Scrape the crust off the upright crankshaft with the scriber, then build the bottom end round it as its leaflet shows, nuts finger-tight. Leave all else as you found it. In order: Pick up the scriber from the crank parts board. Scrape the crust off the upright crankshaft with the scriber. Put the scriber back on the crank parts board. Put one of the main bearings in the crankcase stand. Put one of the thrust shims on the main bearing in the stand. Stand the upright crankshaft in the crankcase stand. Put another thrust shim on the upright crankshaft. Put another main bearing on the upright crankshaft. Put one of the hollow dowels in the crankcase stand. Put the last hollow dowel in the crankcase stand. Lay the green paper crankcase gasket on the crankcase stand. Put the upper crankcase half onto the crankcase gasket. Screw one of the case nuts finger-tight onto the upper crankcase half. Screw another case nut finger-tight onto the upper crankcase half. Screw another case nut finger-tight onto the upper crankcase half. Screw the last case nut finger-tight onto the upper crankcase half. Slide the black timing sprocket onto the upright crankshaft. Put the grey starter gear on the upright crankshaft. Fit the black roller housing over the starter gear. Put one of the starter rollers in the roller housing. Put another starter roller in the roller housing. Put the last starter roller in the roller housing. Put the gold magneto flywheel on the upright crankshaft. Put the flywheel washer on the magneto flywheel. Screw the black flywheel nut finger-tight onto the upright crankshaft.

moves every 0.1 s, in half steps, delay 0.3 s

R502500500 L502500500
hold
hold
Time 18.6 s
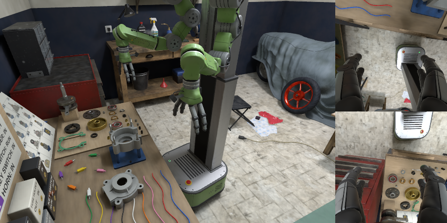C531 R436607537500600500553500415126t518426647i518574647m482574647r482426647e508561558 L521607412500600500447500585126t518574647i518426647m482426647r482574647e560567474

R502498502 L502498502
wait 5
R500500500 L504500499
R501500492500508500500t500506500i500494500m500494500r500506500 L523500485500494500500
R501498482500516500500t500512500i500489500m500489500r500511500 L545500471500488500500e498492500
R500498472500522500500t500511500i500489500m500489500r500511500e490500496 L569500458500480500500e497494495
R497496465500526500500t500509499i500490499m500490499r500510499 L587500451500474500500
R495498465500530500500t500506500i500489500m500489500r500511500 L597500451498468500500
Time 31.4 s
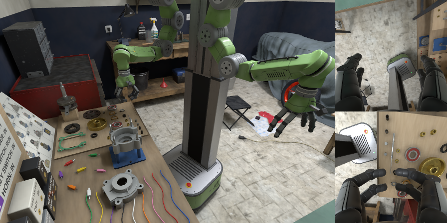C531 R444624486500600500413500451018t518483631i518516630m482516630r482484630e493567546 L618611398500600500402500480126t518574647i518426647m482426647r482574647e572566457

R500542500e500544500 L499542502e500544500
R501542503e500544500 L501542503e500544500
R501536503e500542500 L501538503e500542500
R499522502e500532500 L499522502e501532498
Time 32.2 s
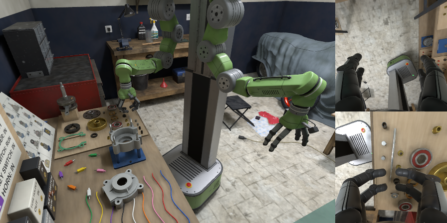C531 R444641486499600500413500451018t518483631i518516630m482516630r482484630e493585546 L618628398500600500402500480126t518574647i518426647m482426647r482574647e572584457

hold
R499518502498500499500t500502499i500498499m500498499r500502499
R499536502t500504499i500495498m500495498r500505498
R499546502t500501500i500499500m500499500r500501500
R499550502t500502499i500497499m500497499r500503499
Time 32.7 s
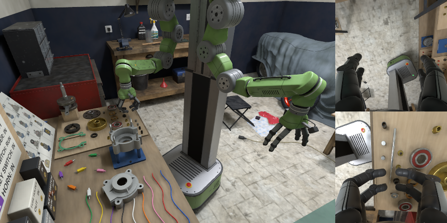C531 R444641486500600500413500451018t518483631i518516630m482516630r482484630e493585545 L618628398500600500402500480126t518574647i518426647m482426647r482574647e572584457

R499548502t500499501i500501501m500501501r500499501
R499544502
R500534500i500502501m500502501r500498501
R501524503
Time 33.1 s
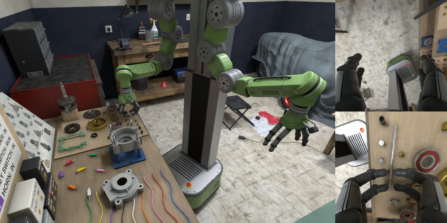C531 R444650486500600500413500451012t518486630i518514630m482514630r482486630e493588546 L618628398500600500402500480126t518574647i518426647m482426647r482574647e572584457

R501512503
R499504502
hold
hold
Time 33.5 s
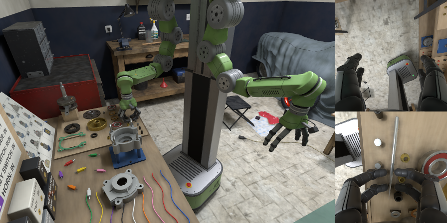C531 R444657486500600500413500451014t518485631i518515630m482515630r482485630e493589545 L618628398500600500402500480126t518574647i518426647m482426647r482574647e572584457

Rt500506500i500495500m500495500r500505500
hold
Ri500495500
Rt500503500i500495500m500495500r500505500
Rt500498500i500501500m500495500r500505500
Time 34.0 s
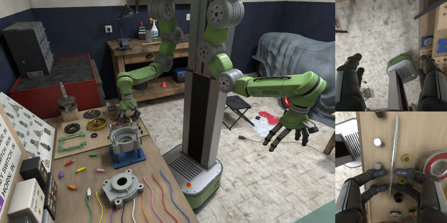C531 R444658486500600500413500451012t518486631i518514630m482514630r482486630e493590546 L618628399500600500402500480126t518574647i518426647m482426647r482574647e572584457

R499502502501500498500i500501500m500495500r500505500
Rt500502499i500495498m500496498r500504498
Rt500504498i500493497m500495497r500505497
R501496503
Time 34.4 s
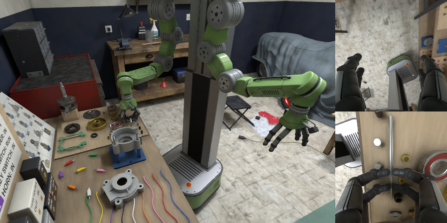C531 R444658486500600500413500451004t518490631i518510631m482508631r482491631e493590546 L618628398500600500402500480126t518574647i518426647m482426647r482574647e572584457

R501486503
R499474502r500505497
R500462500t500503498i500495497m500495496r500506496
R500454500t500504498i500494497m500494496
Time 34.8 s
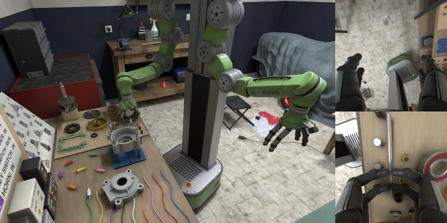C531 R444657486501600500413501451002t518491630i518509630m482507630r482492630e493590545 L618628398500600500402500480126t518574647i518426647m482426647r482574647e572584457

R499450502i500493496m500493495r500507495
R499462502t500505497m500492495r500508495
R497480501i500491495m500491495r500509495
R499496502
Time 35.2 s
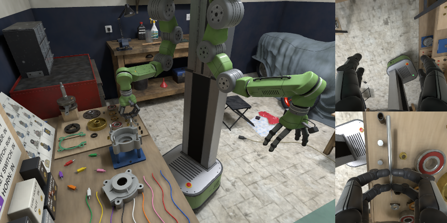C531 R444650486500600500413500451002t518491630i518508630m482508630r482492630e493588546 L618628398500600500402500480126t518574647i518426647m482426647r482574647e572584457

Rt500506496i500490494m500490494r500510494
Rt500507496i500489493m500489493r500511493
hold
R496498500498498499500t500508495i500488492m500487492r500513492
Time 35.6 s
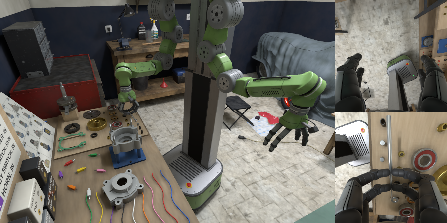C531 R444645486501600500413500451001t518491630i518508630m482508630r482492630e493587545 L618628398500600500402500480126t518574647i518426647m482426647r482574647e572584457

R475488499492482497500
R451478499488464493500t500509495i500486491m500486491r500514491
R435470497485448488500
R431468496487440484500t500509494i500484490m500484490r500516490
R433466496485436484500t500510494i500484489m500484489r500516489
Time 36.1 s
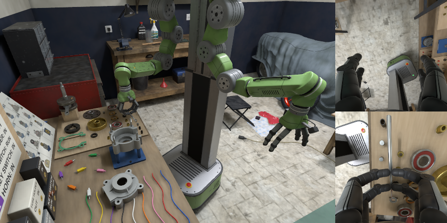C531 R442645486502600498415500447001t518491630i518508630m482508630r482492630e492587545 L618628398500600500402500480126t518574647i518426647m482426647r482574647e572584457

R437464498487436482500t500510493i500483488m500483488r500517488
R442462500491436479500
R445462499493434478500t500511492i500482487m500482487r500518487
R447462499493432478500t500512492i500481486m500481487r500519487
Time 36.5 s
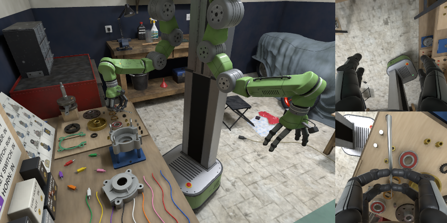C531 R429638485514599491444501417001t518492630i518508630m482507630r482492630e481583536 L618628398500600500402500480126t518574647i518426647m482426647r482574647e572584457

R449462498496432477500m500480486r500520486
R451464499500434477500t500513491i500479485m500480485r500520485
R456464499504432478500
R458462499506432479500t500513490i500478483m500478484r500521484e416420433
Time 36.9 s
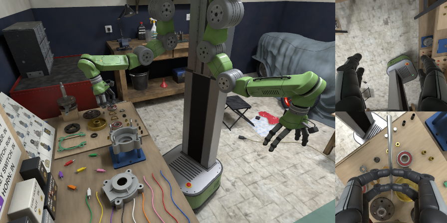C531 R417631484533594496487500401001t518492630i518508630m482508630r482492630e463571527 L618628398500600500402500480126t518574647i518426647m482426647r482574647e572584457

R460460500508432479500t500514490m500478483r500522483e425434432
R460462498511434481500i500477482m500477482r500523482
R462462499513434481500
R462462499514432484500
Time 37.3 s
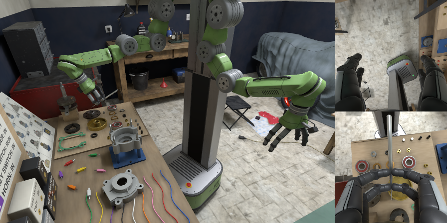C531 R408623484546587517535500406001t518492630i518508630m482508630r482492630e444554514 L618628398500600500402500480126t518574647i518426647m482426647r482574647e572584457

R464462499516432487500
R466462500519432488500
R467462503521434491500
R469466503521438495500
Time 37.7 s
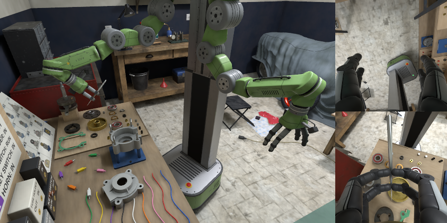C531 R400615485542578547574500433001t518492630i518508630m482508630r482492630e432544500 L617628398500600500402500480126t518574647i518426647m482426647r482574647e572585457

R473470503518442496500e531506475 Le500502500
R475472505520442499500 L501498503
R473470509521438501500
R471470510523434502500e575582528 Le500502500
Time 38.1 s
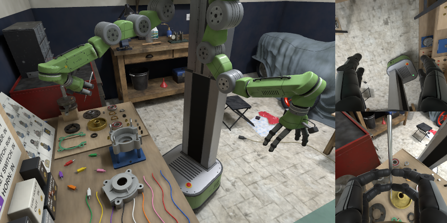C531 R392608486520566572597500474001t518492630i518508630m482508630r482492630e432536489 L618628398500600500402500480126t518574647i518426647m482426647r482574647e572585457

R470468512524432505500
R470468517524432509500e582596556
R468468518523432513500
R467470520522434515500
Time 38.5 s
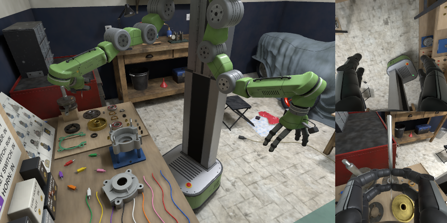C531 R385601486486555582598500517001t518492630i518508630m482508630r482492630e443546490 L618628398500600500402500480126t518574647i518426647m482426647r482574647e572585457

R464472521519434518500
R466478524516438519500
R467482526515440518500
R467490526512444519500
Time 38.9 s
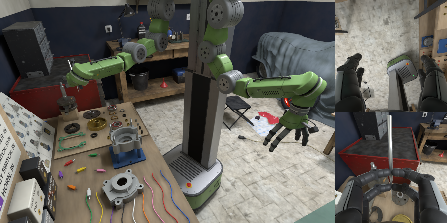C531 R377594489444540573579500561001t518492630i518508630m482508630r482492630e460564504 L618628398500600500402500480126t518574647i518426647m482426647r482574647e572585457

R471498526508448518500
R475508527504454518500
R479518527502456518500
R484526526501458515500
